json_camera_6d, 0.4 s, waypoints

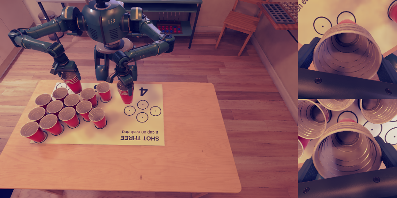R -475 -129 1031, -1 58 81, -100 -2 0, 93. L -131 -62 945, -1 58 81, -57 -67 47, 94. Base. Camera 975, 1 -58 -81
{"right": {"position": [-0.475, -0.129, 1.031], "rotation": [-0.016, 0.812, -0.583, -1.000, -0.017, 0.004], "gripper": 0.093}, "left": {"position": [-0.131, -0.062, 0.945], "rotation": [-0.824, 0.458, -0.334, -0.567, -0.673, 0.474], "gripper": 0.094}, "base": [0.000, 0.000, 0.000]}

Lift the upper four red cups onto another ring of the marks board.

{"right": {"position": [-0.475, -0.103, 1.068], "rotation": [-0.016, 0.807, -0.590, -1.000, -0.016, 0.005], "gripper": 0.091}, "left": {"position": [-0.130, -0.027, 0.990], "rotation": [-0.791, 0.495, -0.358, -0.611, -0.643, 0.462], "gripper": 0.092}, "base": [0.000, 0.000, 0.000]}
